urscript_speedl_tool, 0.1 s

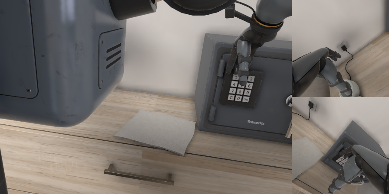R 256 140 585, 0 100 0, 15 0 99, 96, tips 17 -13 122, 29 106 124, 6 107 125, -18 107 121. L -197 95 834, 0 100 0, -15 0 -99, 96, tips 17 13 122, 29 -106 123, 6 -107 125, -18 -107 121. Camera 370, 3 36 93, 100 -8 0

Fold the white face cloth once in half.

speedl(in_tool([0.000, 0.001, 0.000, 0.00, 0.00, 0.00]), a=5) # right
rq_move(0) # right
set_thumb([0.000, 0.000, 0.000]) # right
set_index([0.000, 0.000, 0.000]) # right
set_middle([0.000, 0.000, 0.000]) # right
set_ring([0.000, 0.000, 0.000]) # right
speedl(in_tool([0.000, 0.000, 0.000, 0.00, 0.00, 0.00]), a=5) # left
rq_move(0) # left
set_thumb([0.000, 0.000, 0.000]) # left
set_index([0.000, 0.000, 0.000]) # left
set_middle([0.000, 0.000, 0.000]) # left
set_ring([0.000, 0.010, 0.000]) # left
